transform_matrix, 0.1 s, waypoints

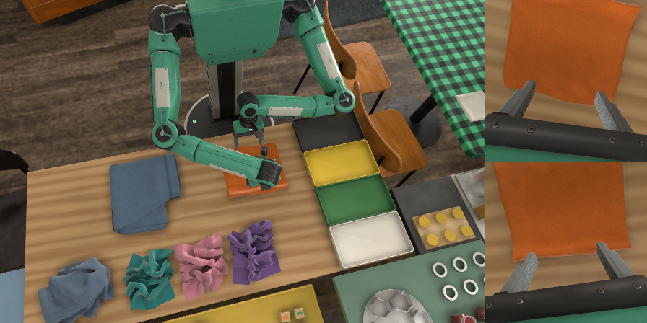R 619 -24 98, -26 0 -97, 0 100 0, 88. L 454 -25 100, 26 0 -97, 0 -100 0, 88. Base. Camera 1034 -239 1293, -39 13 -91, 25 97 3
right matrix: -0.967 0.004 -0.256 0.619 0.005 1.000 -0.002 -0.024 0.256 -0.003 -0.967 0.098; gripper: 0.088
left matrix: 0.965 -0.003 0.262 0.454 -0.004 -1.000 0.001 -0.025 0.262 -0.002 -0.965 0.100; gripper: 0.088
base: 0.000 0.000 0.000

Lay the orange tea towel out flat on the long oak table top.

right matrix: -0.967 0.011 -0.256 0.620 0.011 1.000 -0.001 -0.022 0.256 -0.004 -0.967 0.053
left matrix: 0.965 -0.013 0.262 0.457 -0.013 -1.000 0.000 -0.020 0.262 -0.003 -0.965 0.054
